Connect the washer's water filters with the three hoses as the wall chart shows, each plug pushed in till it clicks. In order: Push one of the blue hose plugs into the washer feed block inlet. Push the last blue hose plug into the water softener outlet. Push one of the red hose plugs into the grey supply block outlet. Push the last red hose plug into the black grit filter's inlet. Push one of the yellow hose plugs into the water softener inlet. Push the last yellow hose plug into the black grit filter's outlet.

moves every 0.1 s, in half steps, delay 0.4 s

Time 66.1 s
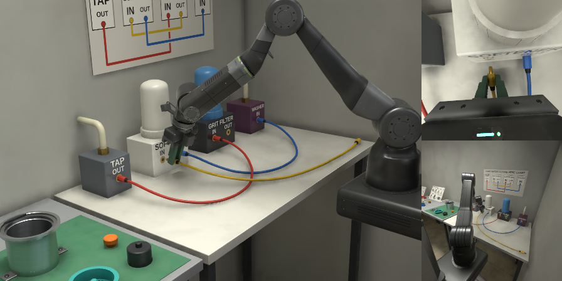C519 R466651644473594520561500579016e550536611

R493502507
R487498513
R479496520
R479498523
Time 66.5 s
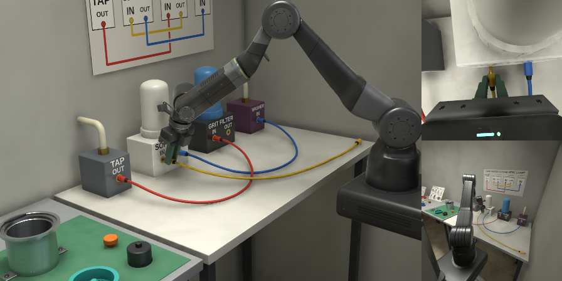C519 R464652646473594521561500579016e548539612

R485498518
R491498512
R501500506
R509500499
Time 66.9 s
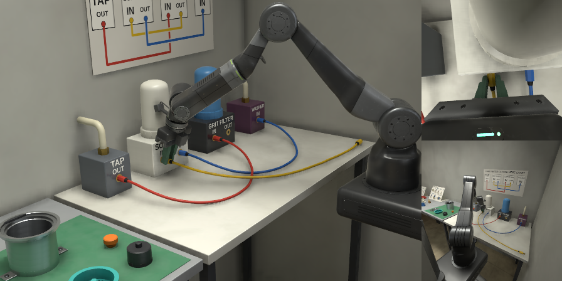C519 R461652647474594520561500579016e546541613

R512500500
hold
hold
R510500501501502497523
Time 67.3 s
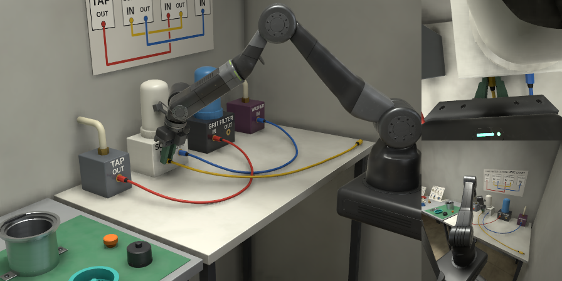C519 R460652648473594520561501579016e546542614

hold
hold
hold
hold
hold
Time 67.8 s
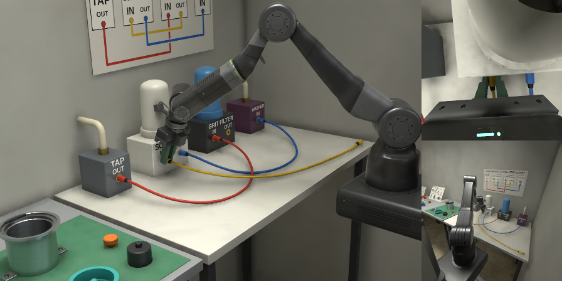C519 R460652648472594520561501580016e546541613

hold
hold
hold
R511482495
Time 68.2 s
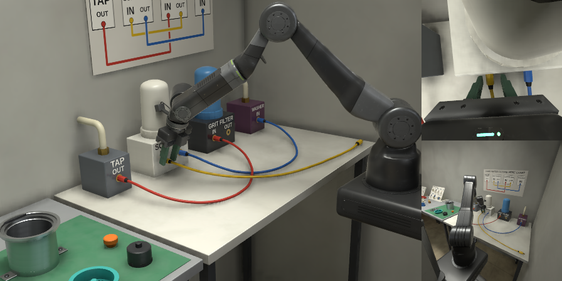C519 R462653648473594521561500579039e547541613

R523464491
R552448494
R584448502500504500500
R610460519500516500500
R624482534500526500500
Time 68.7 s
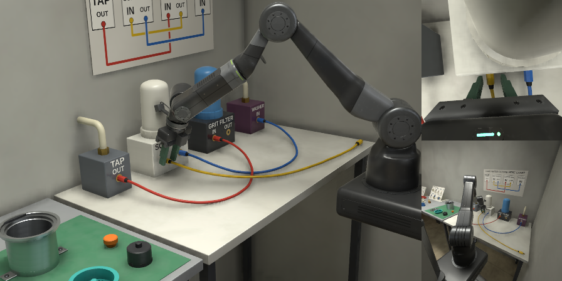C519 R462652648473594521561500579039e547540613

R629496545500530500500
R628498548500532500500
R626502549499534498500
R625504550499534498500
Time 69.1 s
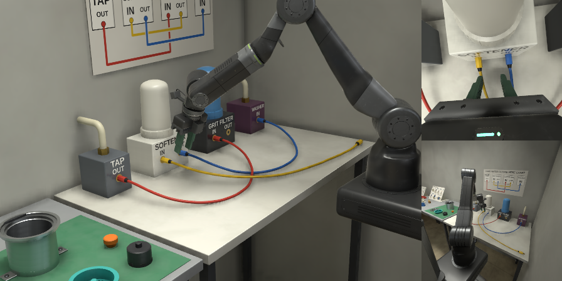C519 R478642648474594522565500576039e560528613

R625504550500534500500
R626500549502534499500
R625498550502534499500
R622496549500534500500
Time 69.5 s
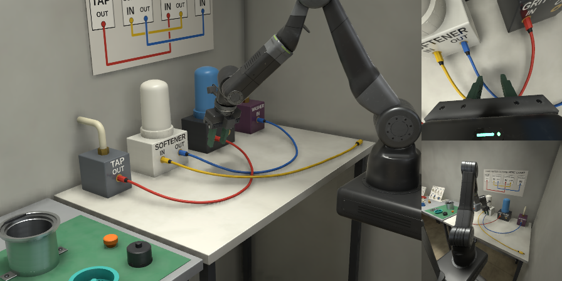C519 R504642659479594527581501559039e573519616

R625498547499534498500
R630498547501534497500
R628496548502534499500
R624496548502534499500
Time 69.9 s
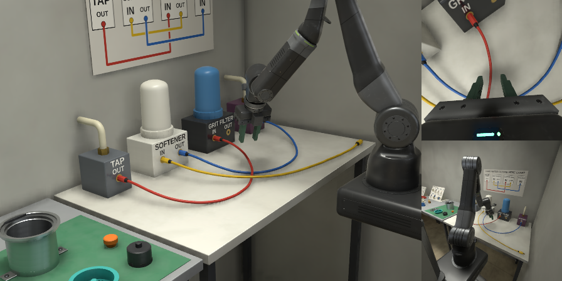C519 R530642670487594531593501537039e584514621

R621498548500534500500
R620500546500534500500
R621502543501534497500
R619502544501534497500
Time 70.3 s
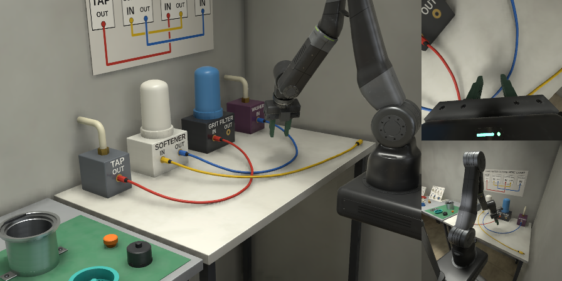C519 R557642680495594533599501513039e595510625

R621504548502534499500
R622506549502534499500
R622510549501534497500
R618514547501534497500
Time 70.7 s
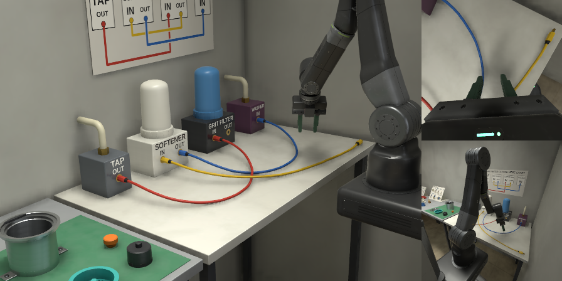C519 R583642690503594533599501488039e604509630

R610524541501534497500
R594530531501532497500
R563528522502524499500
R534522514502514499500
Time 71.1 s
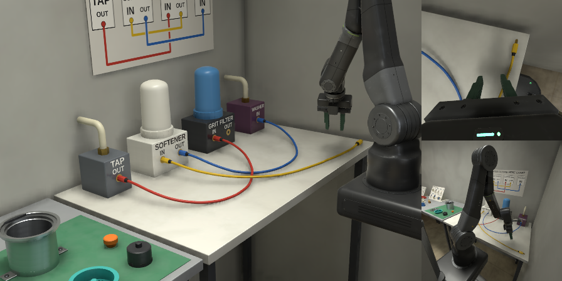C519 R609644700511594531593501464039e611509638

R513512506
R504502502
hold
hold
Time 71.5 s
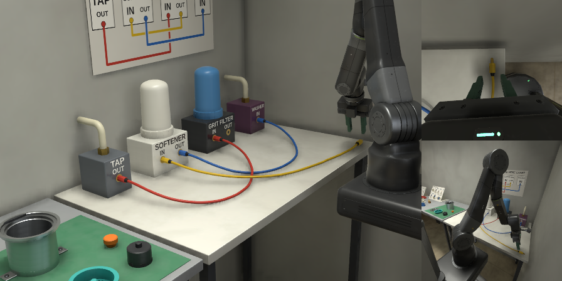C519 R628650707518594528583500444039e617513650

hold
hold
R499500498
R496500498
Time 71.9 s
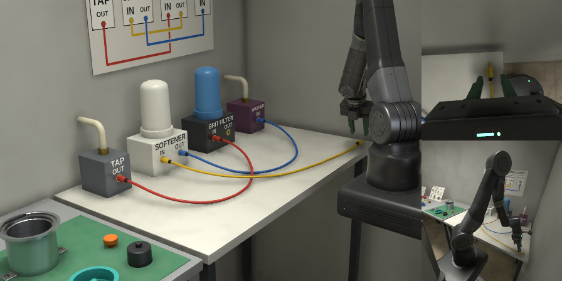C519 R630651708520594528582500442039e617514652

hold
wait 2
R503516505500502500500
R507532512
R509542515
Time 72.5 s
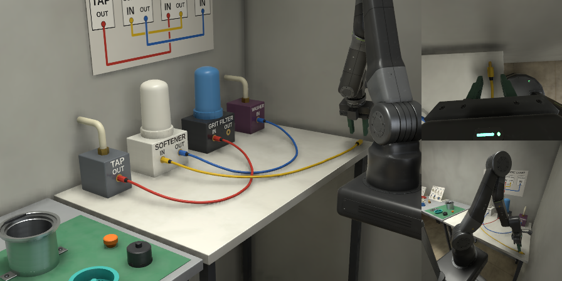C519 R629652708520594528582500442039e617515652

R507540512
R503530505
R499518503
hold
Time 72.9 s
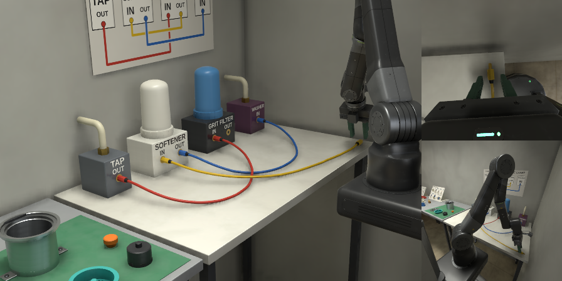C519 R630656710520594527581500441039e618517657

hold
hold
R501498497500500500461
hold
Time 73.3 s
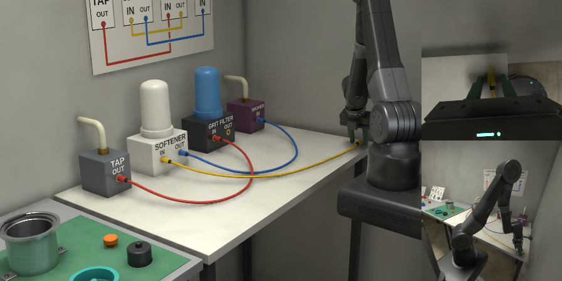C519 R631662711520594527581500441039e620521665

hold
hold
hold
hold
hold
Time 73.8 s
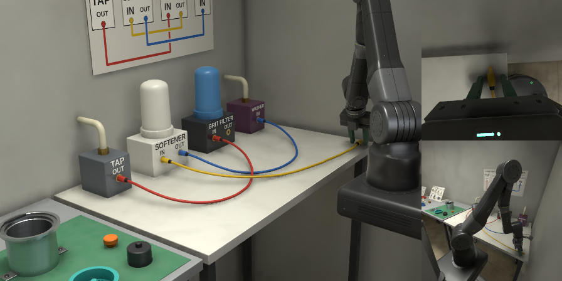C519 R631662711520594527581500441039e620522665

hold
R499488498
R499468498502500499500
R502448499
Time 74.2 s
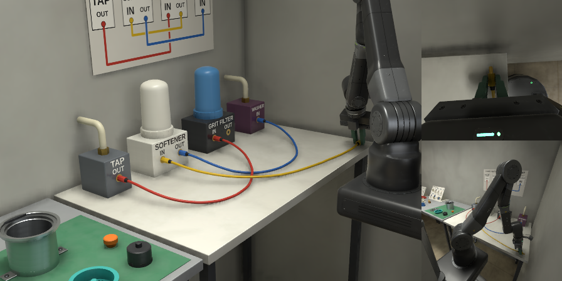C519 R631662711520594527581500441016e620522665

R502434499
R500444496
R498470497
hold
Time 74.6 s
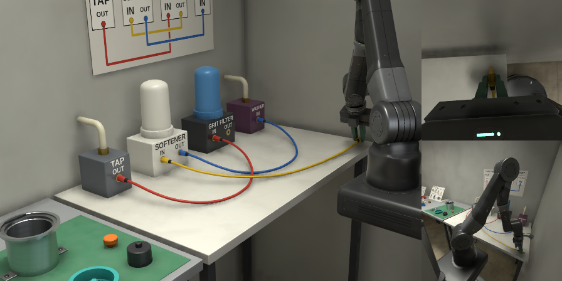C519 R631658711520594528581500442016e619520662

hold
hold
hold
hold
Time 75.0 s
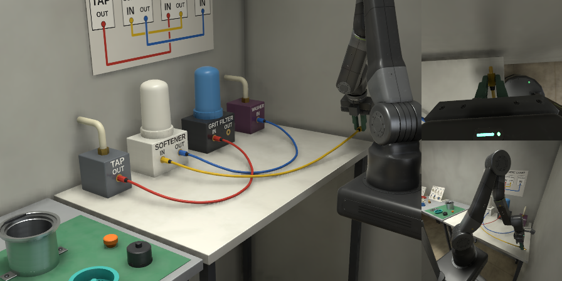C519 R631649711520594528581500442016e618514651

R482496497500490500500
R458490497500478500500
R425484497500464500500
R396480496499454503500
R377482496499450503500
R373484496500450500500
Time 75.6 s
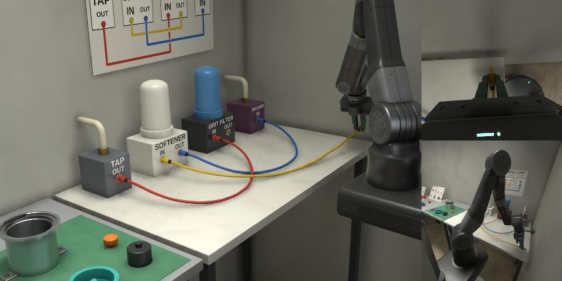C519 R630649711520594528583500444016e617514651

R372488494500450500500
R373492492499448503500
R371496488499448503500
R368500488498450501500
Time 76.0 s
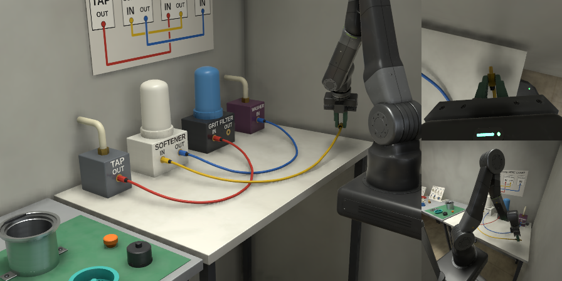C519 R610645711510594533596500471016e611512645

R372500490500450500500
R376502494500448500500
R374504498499448503500
R368506499499450503500
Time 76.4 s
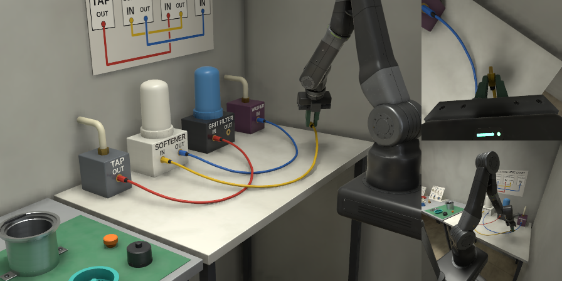C519 R583643709497594534600500508016e602512641

R367510502498450501500
R372516506500450500500
R392526515501456502500
R417532521499464503500
